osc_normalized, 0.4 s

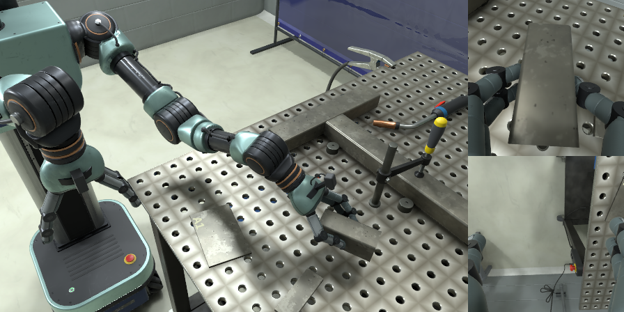R 623 19 235, 0 0 -100, 0 100 0, 126, tips 0 -75 146, 12 74 147, -12 74 147. L 823 450 78, 72 36 -59, 45 -89 0, 44, tips 0 31 145, 12 -30 147, -12 -30 147. Camera 1102 -11 763, -60 40 -69, 56 83 -1

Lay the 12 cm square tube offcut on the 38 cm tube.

[-0.002, 0.000, 0.001, 0.000, 0.000, 0.000, -1.00, 0.000, 0.000, 0.000, 0.000, 0.000, 0.000, 0.000, 0.000, 0.000, -0.114, -0.014, 0.081, 0.002, 0.012, 0.040, 0.53, 0.000, 0.000, 0.000, 0.000, 0.000, 0.000, 0.000, 0.000, 0.000]
